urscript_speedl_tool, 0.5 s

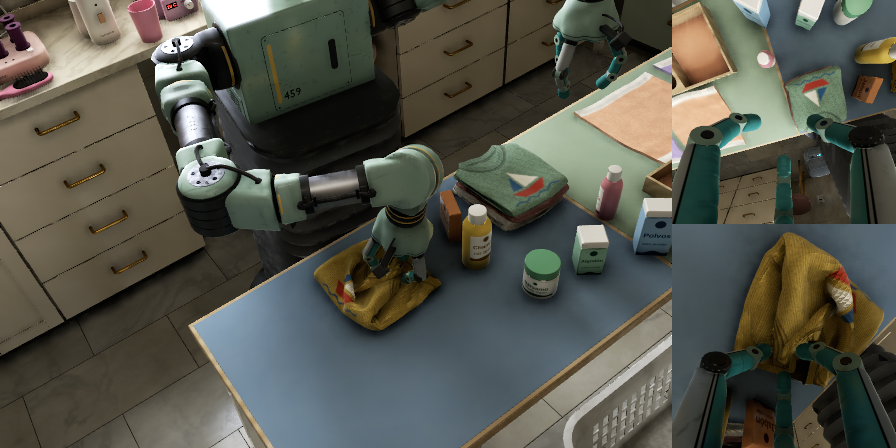R 1 835 739, -12 98 17, -55 -21 81, 33, tips 0 -25 147, 21 12 147, -21 12 147. L 321 636 937, 0 100 0, -70 0 -72, 60, tips 0 38 147, 33 -19 147, -33 -19 147. Base. Camera 1704, -9 70 71, 99 12 0

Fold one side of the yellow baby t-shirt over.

speedl(in_tool([0.000, 0.000, 0.000, 0.00, 0.00, 0.00]), a=5) # right
rq_move(222) # right
set_thumb([0.000, 0.015, -0.005]) # right
set_index([-0.020, -0.011, -0.007]) # right
set_middle([0.020, -0.011, -0.007]) # right
speedl(in_tool([0.000, 0.000, 0.000, 0.00, 0.00, 0.00]), a=5) # left
rq_move(147) # left
set_thumb([0.000, 0.000, 0.000]) # left
set_index([0.000, 0.000, 0.000]) # left
set_middle([0.000, 0.000, 0.000]) # left
set_base([0.000, 0.000, 0.000])
